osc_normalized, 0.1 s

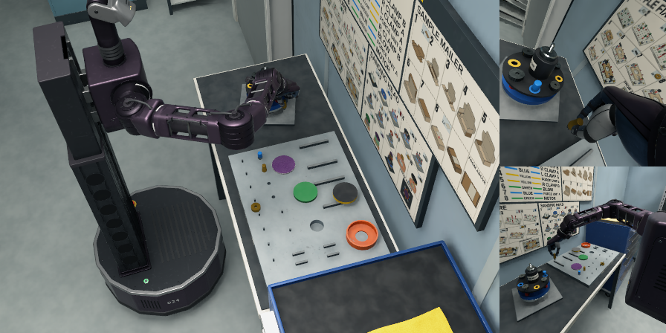R 533 -72 167, 0 0 -100, 80 60 0, 4, tips 13 26 105, 13 48 106, 6 37 55, -8 35 49, -18 34 44. Base. Camera 131 -1399 1577, 12 61 -78, 96 -28 -7

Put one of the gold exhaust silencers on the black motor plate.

[0.032, 0.083, 0.002, -0.001, 0.008, 0.046, 1.00, 0.000, 0.000, 0.000, 0.000, 0.000, 0.000, 0.000, 0.000, 0.000, 0.000, 0.000, 0.000, 0.000, 0.000, 0.000, 0.000, 0.000, 0.000]
